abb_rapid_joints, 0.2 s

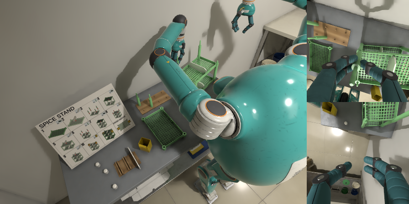R joints 89 90 -62 97 106 -102 17, 422 -397 336, 0 0 -100, 97 24 0, 26, tips 0 -22 145, 12 21 146, -12 21 146. L joints 102 21 -73 59 -87 99 -18, 518 -6 240, -3 11 -99, 23 -97 -11, 6, tips 0 13 145, 12 -8 146, -12 -12 146. Torso joints 486. Base. Camera -174 498 883, 60 -26 -76, -52 -85 -12
T_ROB_R: MoveAbsJ [88.5,89.8,-62.0,97.3,105.7,-101.9,17.0], vmax, fine, tool0;
T_ROB_R: g_MoveTo 26.4;
T_ROB_R: Set_thumb [0.0,-22.4,145.1];
T_ROB_R: Set_index [11.5,21.1,146.4];
T_ROB_R: Set_middle [-11.5,21.2,146.3];
T_ROB_L: MoveAbsJ [102.1,21.2,-73.0,58.8,-86.9,99.4,-18.1], vmax, fine, tool0;
T_ROB_L: g_MoveTo 5.7;
T_ROB_L: Set_thumb [0.0,12.7,144.6];
T_ROB_L: Set_index [11.5,-8.0,145.8];
T_ROB_L: Set_middle [-11.5,-12.2,146.4];
Set_torso [486.1];
Set_base [0.0,0.0,0.0];

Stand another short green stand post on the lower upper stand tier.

T_ROB_R: g_MoveTo 26.5;
T_ROB_R: Set_thumb [0.0,-22.3,144.5];
T_ROB_R: Set_index [11.5,21.1,146.8];
T_ROB_R: Set_middle [-11.5,21.4,146.4];
T_ROB_L: MoveAbsJ [101.7,21.1,-73.2,59.0,-87.2,98.9,-17.9], vmax, fine, tool0;
T_ROB_L: g_MoveTo 0.0;
T_ROB_L: Set_thumb [0.0,-6.3,134.6];
T_ROB_L: Set_index [11.5,4.6,139.9];
T_ROB_L: Set_middle [-11.5,7.2,137.9];
Set_base [0.1,0.0,0.0];
